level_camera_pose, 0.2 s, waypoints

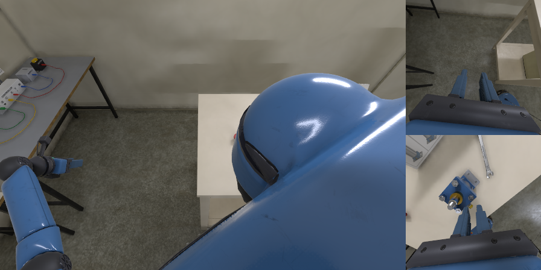R 538 688 477, 0 100 0, 82 0 -57, 17. L -521 669 380, 9 82 56, 99 0 -16, 30. Base. Head -48 52. Camera 876, 0 79 62, 100 0 0
R635672369500600500582500443017 L370667345509582556599500484030 B500500500 E500500

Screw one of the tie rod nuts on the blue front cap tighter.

hold
